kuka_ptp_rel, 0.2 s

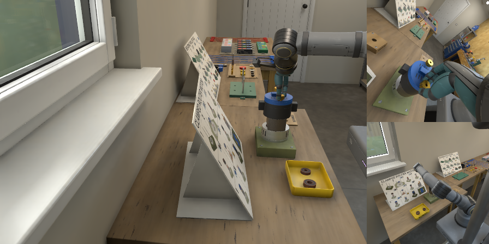R joints 106 -50 95 88 13 89 94, 446 40 203, 1 0 -100, -25 -97 0, 17, tips 13 24 104, 18 53 106, 3 54 105. Torso joints 573. Base. Camera 572 1120 575, 16 -90 -40, -99 -17 -1

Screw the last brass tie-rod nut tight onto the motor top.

PTP_REL {A1 2.87, A2 0.09, A3 1.95, A4 -2.50, A5 0.37, A6 3.23, A7 4.34}
GRIP(2.1)
